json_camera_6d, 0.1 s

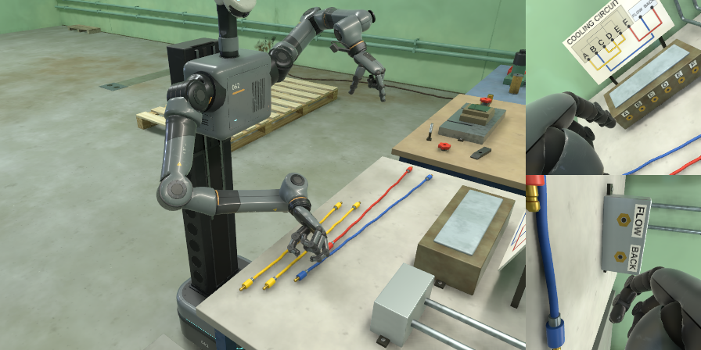R 109 223 1101, -40 83 -38, 83 15 -53, 16, tips 17 23 107, 26 69 109, 6 44 75, -13 40 67. L 352 -272 1377, 2 88 48, -80 -28 54, 71, tips 17 13 122, 29 -105 124, 6 -44 75, -13 -40 67. Base. Camera 795, -2 -88 -48
{"right": {"position": [0.109, 0.223, 1.101], "rotation": [0.385, 0.531, 0.755, 0.834, 0.151, -0.531], "gripper": 0.016, "thumb": [0.017, 0.023, 0.107], "index": [0.026, 0.069, 0.109], "middle": [0.006, 0.044, 0.075], "ring": [-0.013, 0.040, 0.067]}, "left": {"position": [0.352, -0.272, 1.377], "rotation": [-0.603, 0.392, -0.695, -0.798, -0.278, 0.536], "gripper": 0.071, "thumb": [0.017, 0.013, 0.122], "index": [0.029, -0.105, 0.124], "middle": [0.006, -0.044, 0.075], "ring": [-0.013, -0.040, 0.067]}, "base": [0.000, 0.000, 0.000]}

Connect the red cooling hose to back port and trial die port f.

{"right": {"position": [0.112, 0.227, 1.108], "rotation": [0.395, 0.505, 0.768, 0.824, 0.175, -0.539], "gripper": 0.017, "thumb": [0.017, 0.023, 0.107], "index": [0.026, 0.070, 0.109], "middle": [0.006, 0.044, 0.074], "ring": [-0.013, 0.040, 0.066]}, "left": {"position": [0.352, -0.272, 1.377], "rotation": [-0.603, 0.391, -0.695, -0.798, -0.277, 0.536], "gripper": 0.070, "thumb": [0.017, 0.013, 0.122], "index": [0.029, -0.105, 0.123], "middle": [0.006, -0.044, 0.075], "ring": [-0.013, -0.039, 0.067]}, "base": [0.000, 0.000, 0.000]}
